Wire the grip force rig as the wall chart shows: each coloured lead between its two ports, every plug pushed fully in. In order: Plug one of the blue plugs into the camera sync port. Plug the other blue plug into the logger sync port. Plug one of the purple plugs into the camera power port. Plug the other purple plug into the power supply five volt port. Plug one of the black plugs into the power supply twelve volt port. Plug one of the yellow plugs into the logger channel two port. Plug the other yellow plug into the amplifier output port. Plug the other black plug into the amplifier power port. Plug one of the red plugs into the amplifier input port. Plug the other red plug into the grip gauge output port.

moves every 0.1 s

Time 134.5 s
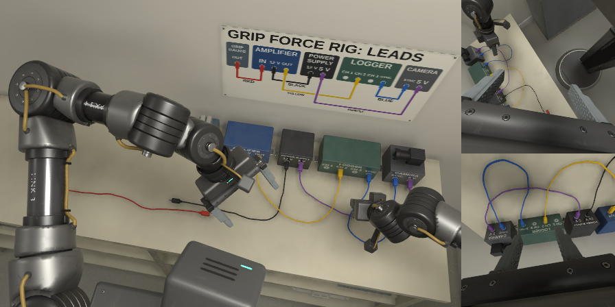C561 R592758353504585553400500508055e641683285 L512692327549584478425528440110e420643360

L529517510476470490500e500568515
L527517512475469490500e500571510
L525518514472467491500e499572505
L522521516470466492500e497574500
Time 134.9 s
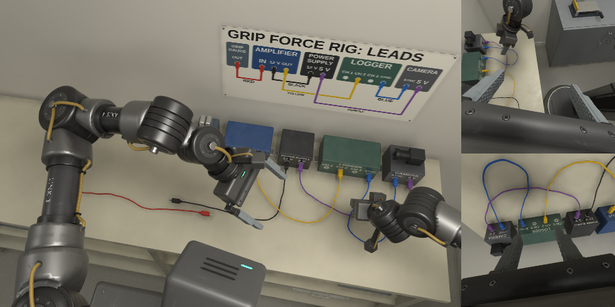C561 R592758353504585553400500508055e641683285 L523699331568569477460510409110e420669365

L519523518468465493500e496574494
L515526521467464493500e495575488
L511529523465463494500e494574482
L506534524464463495500e493574477
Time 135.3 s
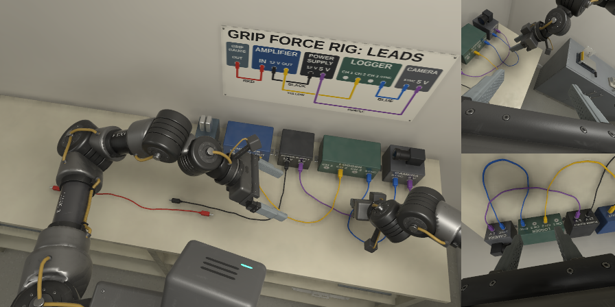C561 R592758353504585553400500508055e641683285 L529708339583554486504469405110e419697361

L501538525463463496500e493572471
L497541527462461496500e492568466
L493543533458456495500e492564461
L490537541456451492500
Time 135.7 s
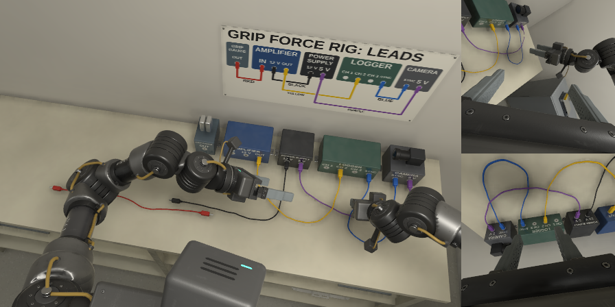C561 R592758353504585553400500508055e641683285 L529723349588547505541427445110e416723349

L487529548455448489500e496545465
L483522552456447487500
L478521551458448485500
L473521549460449483500
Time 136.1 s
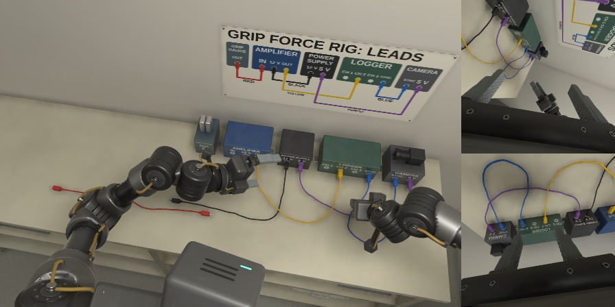C561 R592758353504585553400500508055e641683285 L523733368581545537538411525110e414737337

L467524543462450482500
L462527538465451482500
L459530532468452482500
L457532526471453482500e502520474
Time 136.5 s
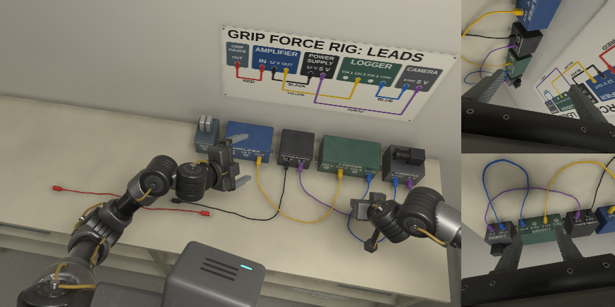C561 R592758353504585553400500508055e641683285 L511741382564551558493429570110e415746328

L456533520473455483500e501516477
L455533514476457484500e500513479
L456532509478458485500e500512480
L457532504481460487500
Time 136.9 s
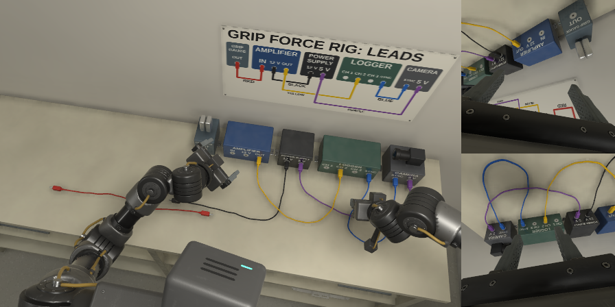C561 R592758353504585553400500508055e641683285 L492756390535564568432468566110e415752319

L460529500483463489500
L463527497486466490500
L466525494488468491500e499506489
L468522494490471493500
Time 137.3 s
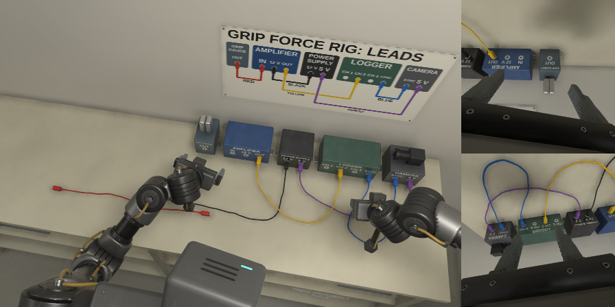C561 R592758353504585553400500508055e641683285 L477768389514574566406490532110e414756311

L473520493491475494500
L477517492493479496500
L481513492495483497500
L484511493496486498500e500502494
